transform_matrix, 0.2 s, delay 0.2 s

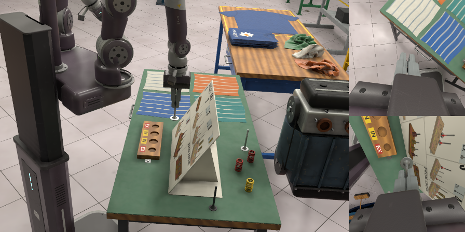R 265 -278 1072, 0 -1 -100, 70 -71 1, 6. L 430 378 1157, 53 -14 -84, -26 -97 -1, 6. Base. Camera -600 -1136 1732, 61 61 -51, 73 -68 6
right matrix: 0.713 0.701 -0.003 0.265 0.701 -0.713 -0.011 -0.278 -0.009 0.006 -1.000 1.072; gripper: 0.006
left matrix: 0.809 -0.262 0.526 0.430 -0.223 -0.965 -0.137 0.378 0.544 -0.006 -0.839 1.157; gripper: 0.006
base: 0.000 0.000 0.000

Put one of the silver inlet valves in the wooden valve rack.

right matrix: 0.713 0.701 0.003 0.269 0.701 -0.713 -0.002 -0.207 0.001 0.003 -1.000 1.017; gripper: 0.003
left matrix: 0.809 -0.263 0.526 0.430 -0.224 -0.965 -0.137 0.378 0.543 -0.007 -0.840 1.157; gripper: 0.003
